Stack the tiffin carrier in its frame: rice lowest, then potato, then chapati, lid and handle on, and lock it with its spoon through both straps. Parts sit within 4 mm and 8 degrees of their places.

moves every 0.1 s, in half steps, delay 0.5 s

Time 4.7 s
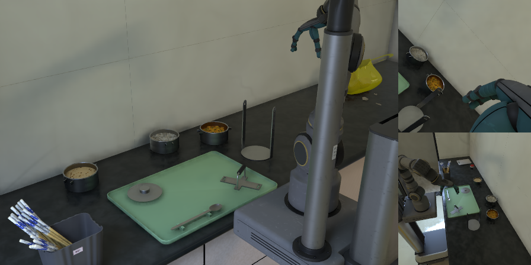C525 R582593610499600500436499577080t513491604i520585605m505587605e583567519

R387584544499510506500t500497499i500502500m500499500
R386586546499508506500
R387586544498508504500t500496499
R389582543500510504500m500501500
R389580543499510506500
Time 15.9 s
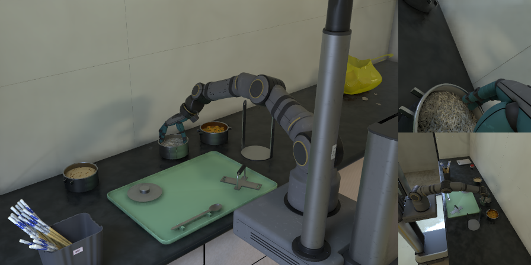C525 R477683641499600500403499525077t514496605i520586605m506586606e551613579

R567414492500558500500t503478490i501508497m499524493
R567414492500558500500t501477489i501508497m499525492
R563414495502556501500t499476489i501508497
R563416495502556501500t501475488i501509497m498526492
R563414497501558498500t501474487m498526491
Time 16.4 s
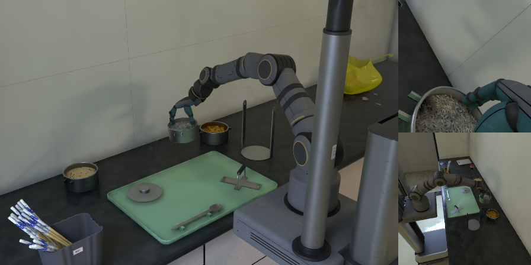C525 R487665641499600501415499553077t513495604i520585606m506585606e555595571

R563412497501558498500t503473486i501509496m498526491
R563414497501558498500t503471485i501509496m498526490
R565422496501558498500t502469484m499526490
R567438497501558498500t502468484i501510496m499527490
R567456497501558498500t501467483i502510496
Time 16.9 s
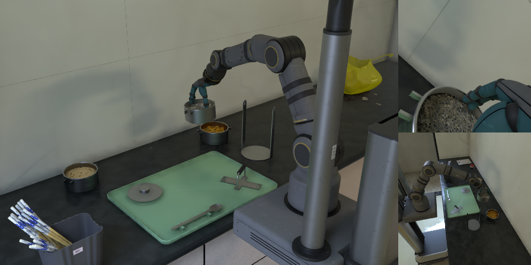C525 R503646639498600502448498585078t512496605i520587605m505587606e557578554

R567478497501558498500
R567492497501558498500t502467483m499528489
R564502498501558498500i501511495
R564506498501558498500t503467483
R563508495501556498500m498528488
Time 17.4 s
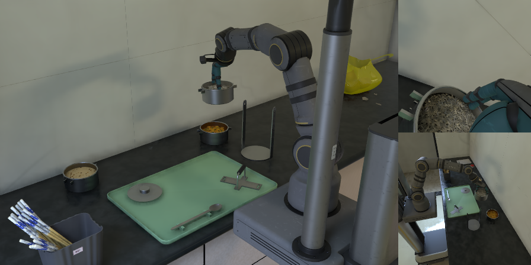C525 R518629638499600502493498600077t511497605i520588605m505587606e558572543

R563508495501556498500t503466483m498528488
R562510494501556498500t503465482m498529488
R560510494501554498500
R550508496501544498500i502511495
R538506497501534498500
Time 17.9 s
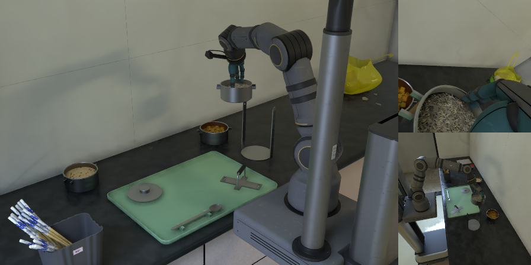C525 R534628638501600503539497592077t511498605i520588605m505588606e558572540

R522502499m499530488
Rt504464481m499530487
Ri502512494
Rt505464481
Ri501512494m498530487
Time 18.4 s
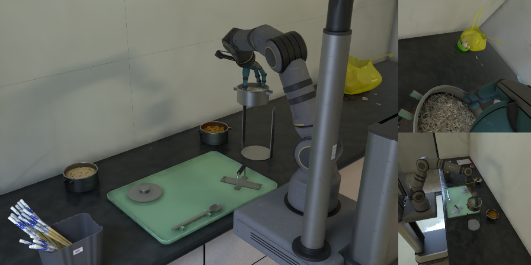C525 R547631636503600503573496568077t511498605i520588605m505588605e555573542

Rm498531487
Rt504463481
R500498500500502500500m498531486
R502500496504502500500
R502504495506502501500m497531486
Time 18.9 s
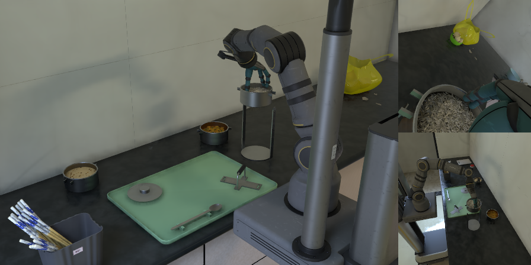C525 R549631636503600503577496564077t513498606i520589604m506588605e555574542

R505514498508500501500
R508524506506502501500m497532486
R515530515
R520532524502500501500i501512494
R519532522m497532485
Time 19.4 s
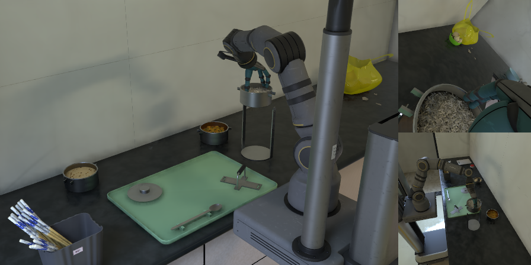C525 R549631636503600504577495564077t514499606i520589604m506589606e555574542

R513534515
R506536507t504462480
R501538503
R500548500t504461480m498533485
R498558499
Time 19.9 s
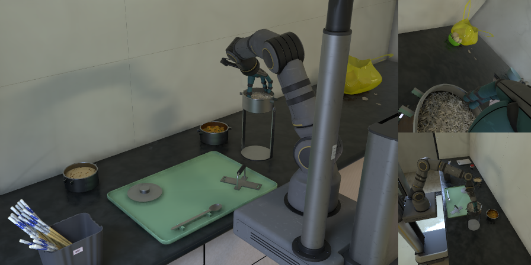C525 R552638639503600508577493563077t514499606i520589604m505589606e554574543

R499570497m498533484
R498578499t504461480
R501586498
R502588501t504462480
R502586501i501511495
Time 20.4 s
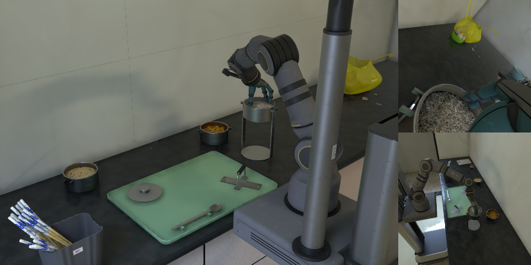C525 R553648640502600508577493563077t514499606i520589604m505589606e551576546

R502582501t503462481
R502568501
R502554501
R502534501m498533484
R501522498
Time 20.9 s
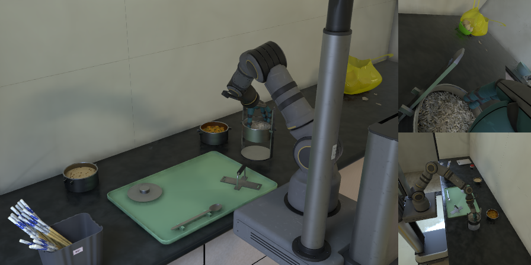C525 R553668640503600508577493563077t514499606i520589604m505589606e545582550

R501510498t504463481i501510495
Rt504463482
R500504500
Ri501509496
Ri501508496
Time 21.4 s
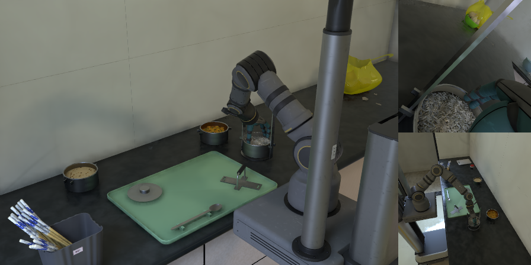C525 R553682640502600508577493563077t514499606i520590604m505589605e539590555

hold
Rt503462481i500506497
Ri500504499
Ri500502500m497533484
Ri500499501
Rt503462480i500497501
Ri500496501
Ri500498501
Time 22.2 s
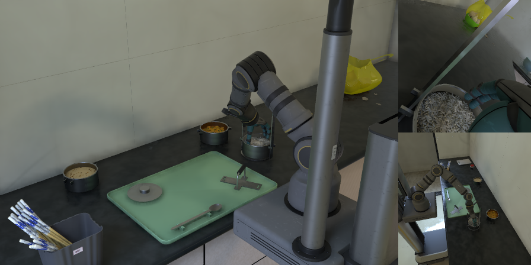C525 R553683640502600508577493563078t514499606i520590602m506589605e539590555

Ri500501500
Ri500502500
Ri500502500
hold
Rt504464481
hold
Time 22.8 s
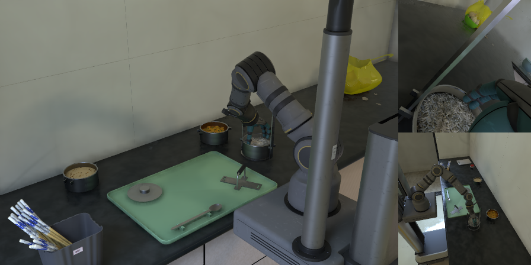C525 R553683640503600509577492563077t513498605i520587604m505588605e538591555

hold
Rt504465481i500502499
Rt503477491i500499500m499521493
Rt500495498i500495501m500501500
R498502499499502502500t500499499i500496500m500497500
Rt499500499i500499499m500495500
R500502500500500500500i500502499m500495500
R499500502i500503498m500495500
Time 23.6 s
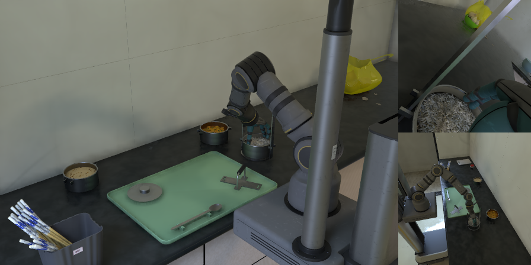C525 R553683640503600509577492563077t513498605i520588605m505588605e538591555

R499498502500502500500t500495499i500503498
R501476503500502500500t500499500i500504499
R502442501500498500500t501519502i500497501m500490500
R502414501t502537498i500487501m500482498
R502404501t503544493i499482501m500479497
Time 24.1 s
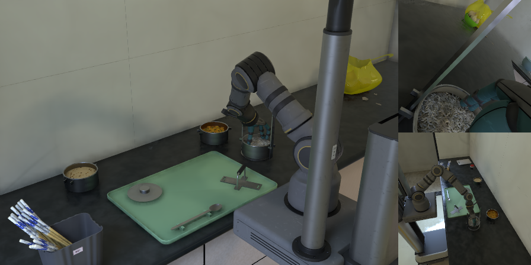C525 R553683640502600509578493562070t513498605i520580607m505583605e538591555

R502402501t500482497i501512497m500509500
R500400500t499470500i501517497
R500398500t498475501i501505497m500509502
R499400502t499496498i501498498m500497500
R491404509498494499500t500498499i501502498m500499500
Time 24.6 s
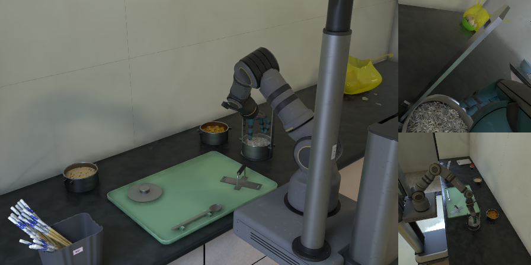C525 R553674640502600509577493563046t513513607i519574608m505571605e541586553

R478410519498486499500t500494500i500508499m500506500
R447438545496466500500t500493500i500506499
R416474570494446499500m500504500
R402522583494436499500
R404558582494436499500
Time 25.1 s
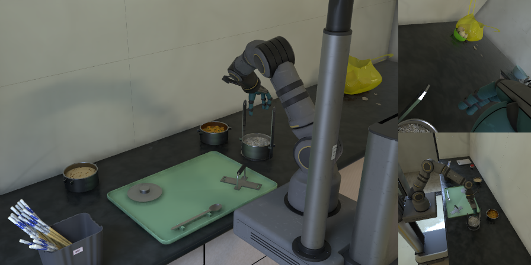C525 R553650640502600509577493563056t513505605i520572607m505575606e550577546

R416592572496442500500
R426614563497448501500
R429626556497454501500
R431624552497456501500
R440608546497464501500
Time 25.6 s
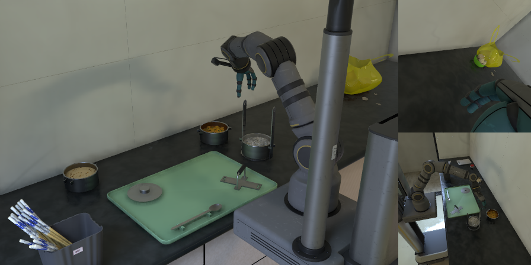C525 R539639651501600505555495584068t513499605i520580605m505580605e550580552

R456586535499472502500
R475554522499482502500
hold
hold
hold
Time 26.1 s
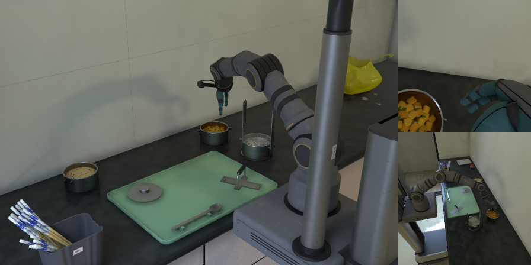C525 R521664666501600501516499599069t513498605i520580605m505580605e546597568

R500522500502496501500
R499544502500492500500
R499550502500492500500
R502540501500494500500
R500522500
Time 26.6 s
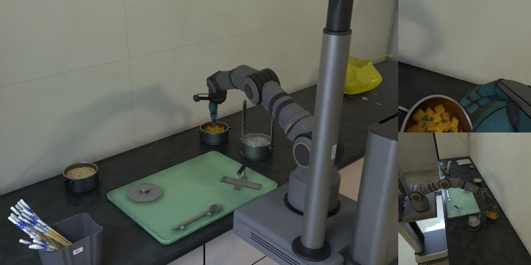C525 R515676670500600500502500600069t513498605i520580605m505580605e546608575

hold
hold
hold
hold
Rt500497500i500503500m500504500
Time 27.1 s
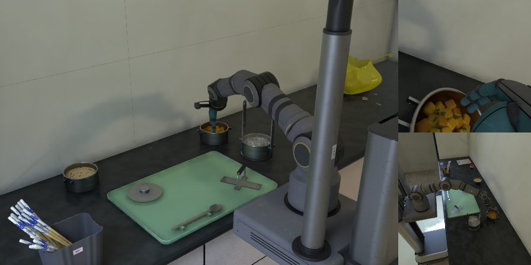C525 R514683671500600500498500600069t513498605i520580605m505580605e546611576

R503502499500502500500t500492499i500509500m500511500
Rt500492498m500514499
R500502500498500499500t500492498m500514498
Rt501490497i500503499m500513497
R502502501t501488497i500503499m500513497
Rt501486496i500504499m500514497
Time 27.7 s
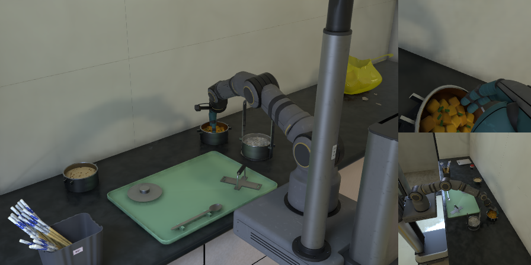C525 R514684671500600501497499600072t513497605i520582605m505580606e546611576

R502500501t501484495
R502494501t501483494m499515496
R502480501t501481493i500504498m499515496
R503454499t501479492m499516496
R502428495499502502500t502478492
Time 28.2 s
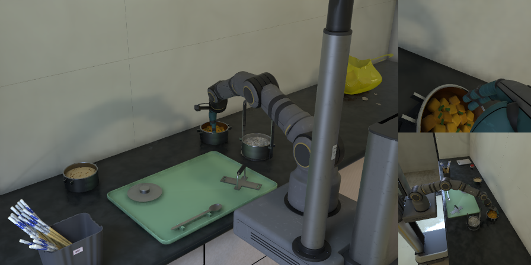C525 R514684670501600501498499600075t512498605i520587605m506586606e546611576

R509398489501506503500t501479491i500506497
R516380483502512501500t501479491i500508497m499517495
R520368478500516500500t502478491
R520366478500518500500t501478490i501509496m499518494
R519366478500518500500t503476489i501510495m499519494
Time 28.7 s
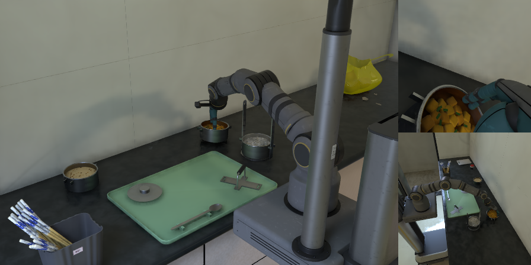C525 R515680670501600500498500600077t513497605i520586605m506587606e546609575

R522370475501520498500m499520494
R534380463501528498500t502475488i501511495
R549394449501540498500t500474488i502512495m499521494
R562426440501550498500t499473487i502513495
R568458436501556498500t502472486i502513494m499522493
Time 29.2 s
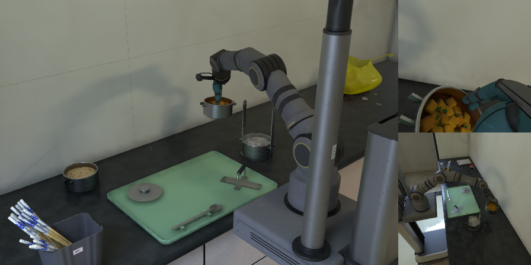C525 R518652666500600501508499600077t513496605i519585606m505586606e549595568

R569486432503558499500t501471485i502514494m498523493
R571500433503560497500t501470484i502514494
R569510432502558496500t500469483i502514494m498523492
R567514438500556496500t500467482i502514493m498523492
R556514448499548497500t501466482
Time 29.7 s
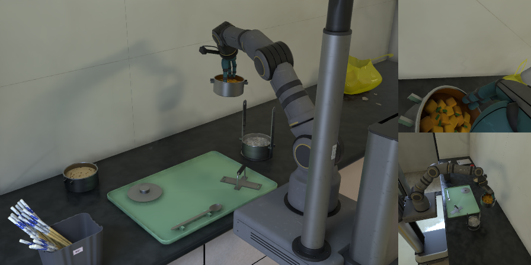C525 R529629656501600502537498593078t512496605i520586605m506587606e551584558

R544510460501536498500i502515492m498524491
R526506476501522498500i502515492
Ri502515492m497524491
Rt502466482i502516492m497524491
Ri502516491m497525490
